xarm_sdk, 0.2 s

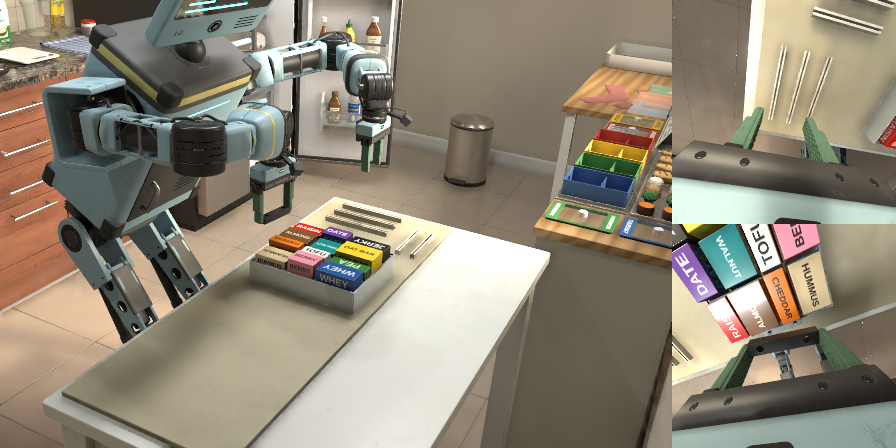R 363 -19 152, 1 0 -100, -16 -99 0, 89. L 434 351 169, 0 0 -100, -1 -100 0, 56. Base. Camera 1202 -1352 876, -41 81 -43, 88 47 5
right.set_servo_cartesian([363.5, -18.6, 151.8, 180.0, -0.3, -9.0])
right.set_gripper_position(688)
left.set_servo_cartesian([433.8, 351.2, 169.1, 179.9, -0.1, -0.5])
left.set_gripper_position(433)
base.move(0.0, 0.0, 0.0)

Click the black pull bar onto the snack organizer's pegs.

right.set_servo_cartesian([349.3, -9.3, 112.8, 179.7, 0.3, -0.5])
right.set_gripper_position(606)
left.set_servo_cartesian([433.7, 351.2, 167.8, 179.9, 0.0, -0.5])
